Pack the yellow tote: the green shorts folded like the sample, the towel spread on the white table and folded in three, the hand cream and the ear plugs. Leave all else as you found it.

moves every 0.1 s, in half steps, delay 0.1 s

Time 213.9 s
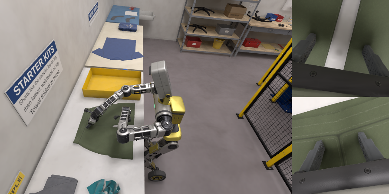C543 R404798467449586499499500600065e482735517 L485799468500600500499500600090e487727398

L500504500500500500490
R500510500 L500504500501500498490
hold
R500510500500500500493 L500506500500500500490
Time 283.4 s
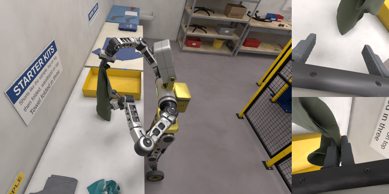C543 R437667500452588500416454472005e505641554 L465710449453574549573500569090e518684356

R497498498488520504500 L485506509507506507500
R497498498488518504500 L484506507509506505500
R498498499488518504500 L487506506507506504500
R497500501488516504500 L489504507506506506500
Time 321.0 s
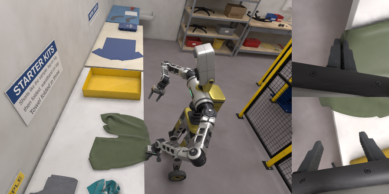C543 R542743507464591480408462494070e575704589 L535795397470595500405470499003e591700354

R510480534493504503500
R506484529495504501500
R501490517
hold
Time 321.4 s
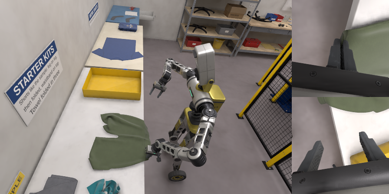C543 R544739514462589477408460499070e584701596 L535795397470595500405470499003e591699354

hold
hold
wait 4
R500502500
R500506500
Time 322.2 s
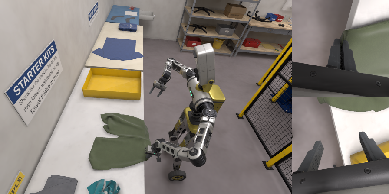C543 R544739514462589477408460499070e584701596 L535795397470595500405470499003e591699354

R500510500e502506501 L501498498e501502498
R500516500e501512503 Le505506496
R500522500e501522503 Le508512495
R500526500e500528500 Le509516494
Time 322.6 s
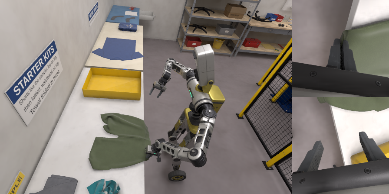C543 R544742514462589477408460499070e584704596 L535795396470595500405470499003e592701353

R500530500e500532500 Le510520495
R500534500e502532501 Le511522493
R500538500e502534501 Le510520495
R500542500e502536501 Le510520495
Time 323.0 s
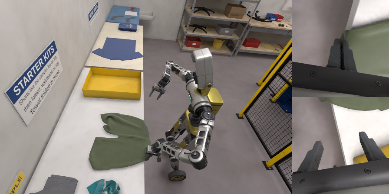C543 R544750514462589477408461499070e584711596 L535794396470595500405470499003e595705352

R500540500e502536501 L500500500e510522495
R500534500e502532501 Le509524494
R500530500e500530500 Le509522496
R500528500e500530500 Le509522494
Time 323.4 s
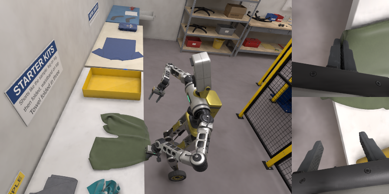C543 R544758514462589477408461499070e584718596 L535794396470595500405470499003e597710351

R500530500e500530500 Le509522496
R501528498e499530502 Le508522495
R501532498e499534502 Le508524495
R500534500e499534502 Le510528495
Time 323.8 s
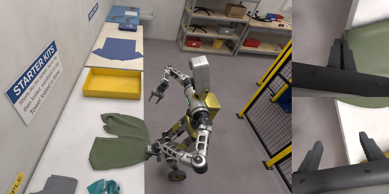C543 R544764514462589477408461499070e584724596 L535794397470595500405470499003e599714350

R500536500e499536502 Le510532495
R500532500e499538502 Le510532499
R500528500e500536500 Le508528498
R500522500e500528500 L500502500e504522500
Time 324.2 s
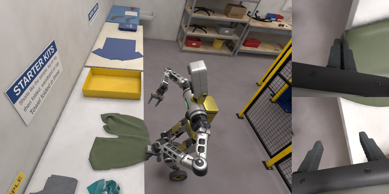C543 R544771514462589477408460499070e584732596 L535794396470595500405470499003e602721349

R500518500e501516503 Le502514501
R500512500e501514503
R500506500e500510500
Re501500503
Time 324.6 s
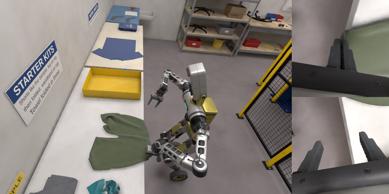C543 R544774514462589477408461499070e584735596 L535795397470595500405470499003e602723349

hold
hold
hold
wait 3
L500488500497506501500
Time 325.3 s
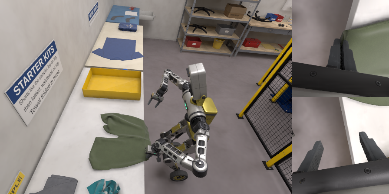C543 R544774514462589477408461499070e584735596 L535795397470595500405470499003e602723349

L501476503495514501500
L501468505493518503500
L503468507492520505500
L504468509492520505500
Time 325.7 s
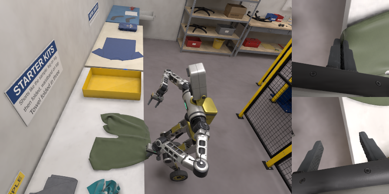C543 R544774514462590477408461499070e584735596 L535789398467594499406468512003e604722349

L503466511492522505500
L503466514491524504500
L504464516490524505500
L505464519491524506500
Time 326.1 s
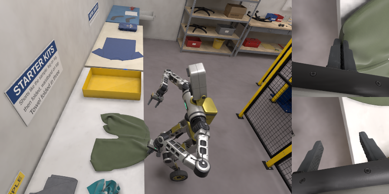C543 R544774514462590477408461499070e584735596 L536781400464593499411466530003e604721348

L505464519491526506500
L505464522490526505500
L504464528488528504500
L501462536487528506500
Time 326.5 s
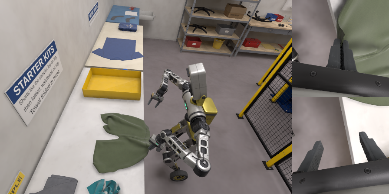C543 R544774514462590477408461499070e584735596 L537773405460591499420465549003e603719349

L503464542485528505500
L502466546485530505500
L502468550488530504500e461472521
L503472553488530504500e459468524
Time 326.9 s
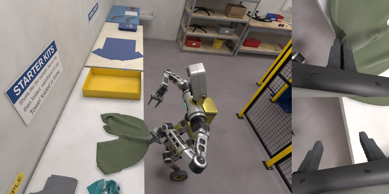C543 R544774514462590477408461499070e584735596 L537766415456590499434468568003e595714352

L504476554485532505500e456468529
L502480558484532504500
L502482562485532502500
L501484564485532502500
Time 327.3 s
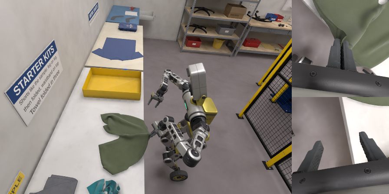C543 R544774514462590477408461499070e584735596 L537761427453588499453476585003e585707359

L503486565485532502500
L501492567483532501500
L500498566484532500500e451470561
L500504566484532500500
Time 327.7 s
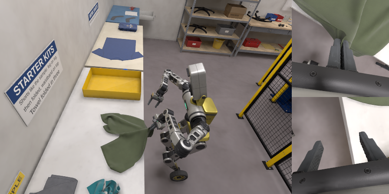C543 R544774514462590477408460499070e584735596 L537760441453588499474487596003e573701371

L501508564484532500500
L501512564485532498500
L500514561485532498500
L499516558485532498500
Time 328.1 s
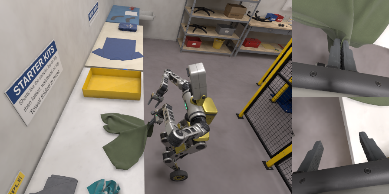C543 R544774514462590477408461499070e584735596 L537762455454589499497499600003e564699385

L498518553485532498500
L497522550484530495500
L499526548487530494500
L501530545487530494500
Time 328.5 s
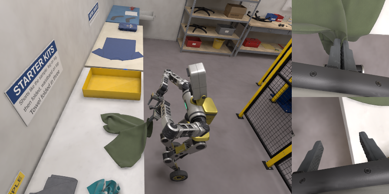C543 R544774514462590477408461499070e584735596 L536767466457590500520510597003e558700396

L499532539487530494500
L497534536487528494500
L497534531489528495500
L497534524489526495500
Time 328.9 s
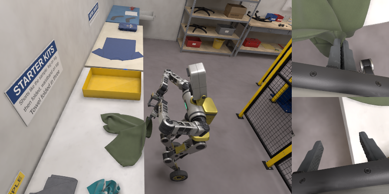C543 R544774514462590477408461499070e584735596 L536774474460592500541518589003e554703405

L498532518490526494500
L498532515491526495500
L497532512491524495500
L499534513491524495500
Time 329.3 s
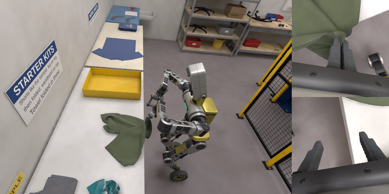C543 R544774514462590477408461499070e584735596 L535781477464593500557522579003e553707409

L498532511491522495500
L498532508491520495500
L498530508494520494500
L499528506494520494500
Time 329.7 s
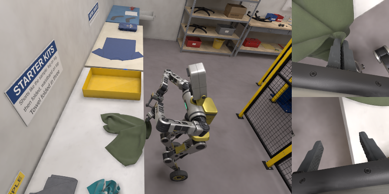C543 R544774514462590477408461499070e584735596 L535788479468595500570524567003e551711412

L499526502493518496500
L499516502
hold
hold
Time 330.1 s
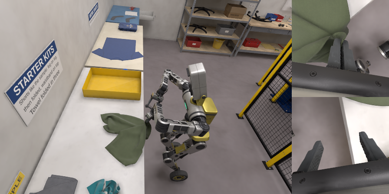C543 R544774514462589477408461499070e584735596 L535792480470595499575524561003e551713413

hold
L500500500500500500537
hold
hold
hold
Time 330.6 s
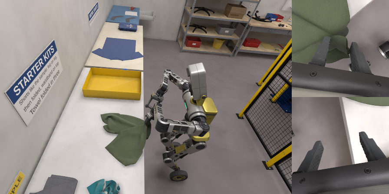C543 R544774514462589477408461499070e584735596 L535792480470595499575524561040e551713413

L500490500
L500474500
L500462500
L500456500e508470495
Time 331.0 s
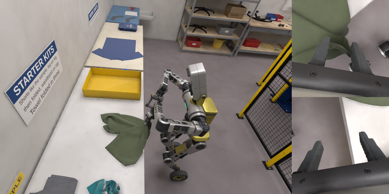C543 R544774514462589477408461499070e584735596 L535787480470595500575524561040e551710412

L501456498500500500508e509468494
L500454500
L501454498501496498510
L500454496503490495500
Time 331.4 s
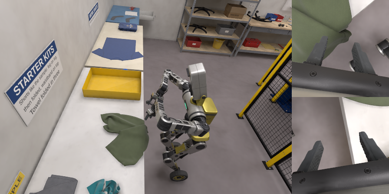C543 R544774514462589477408461499070e584735596 L535777480470595500575524562058e553704411

L501456487504484493507
L503458476505480491500
L501458463506478490507
L501460456506478490500
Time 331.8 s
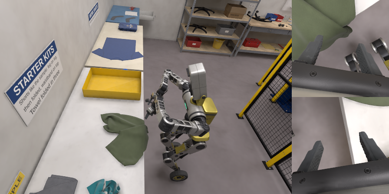C543 R544774514462589477408461499070e584735596 L535768475476597500567516572072e556700404

L502460447506478490506
L502460440506478490500
L500460434506476490506
L500460434506476490500
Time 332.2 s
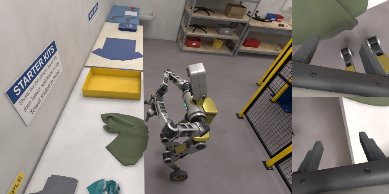C543 R544774514462589477408461499070e584735596 L536759462483599502555508583084e561699391

L497460435505476489505
L497460440505476489500e532490452
L494458445504478490505
L494456449502482492500
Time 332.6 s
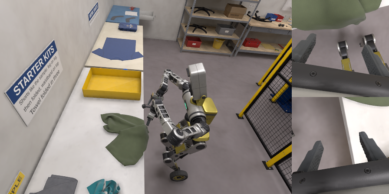C543 R544774514462589477408461499070e584735596 L535750449490599503540501592094e568697380

L493458454500484493504
L493458454499486495500
L494458456498486496504
L493460458498486496500
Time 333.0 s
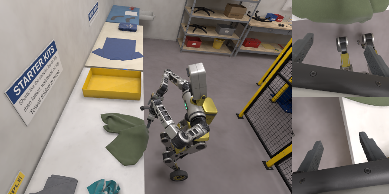C543 R544774514462589477408461499070e584735596 L534741439494600503529499596102e572696375

L491462462499488495503
L491464464499488495500
L493466465498488496503
L494468468498490496500e512486496
